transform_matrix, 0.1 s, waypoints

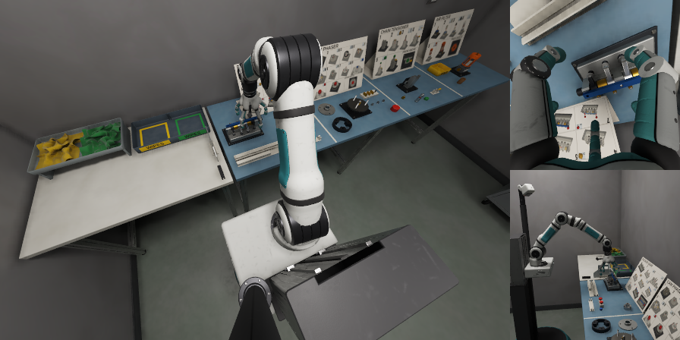R 650 -97 142, 8 -7 -99, 97 21 6, 138, tips 0 -77 147, 74 -24 147, 45 62 147, -45 63 147, -74 -24 147. Base. Camera 4 161 783, 46 -20 -87, -39 -92 0
matrix: -0.209 0.975 0.077 0.650 0.974 0.214 -0.069 -0.097 -0.084 0.060 -0.995 0.142; gripper: 0.138; thumb: 0.000 -0.077 0.147; index: 0.074 -0.024 0.147; middle: 0.045 0.062 0.147; ring: -0.045 0.063 0.147; little: -0.074 -0.024 0.147
base: 0.000 0.000 0.000

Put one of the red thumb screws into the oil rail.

matrix: -0.440 0.896 0.060 0.629 0.895 0.443 -0.060 -0.144 -0.081 0.028 -0.996 0.144; gripper: 0.123; thumb: 0.000 -0.072 0.147; index: 0.064 -0.021 0.147; middle: 0.039 0.054 0.147; ring: -0.039 0.055 0.147; little: -0.064 -0.021 0.147
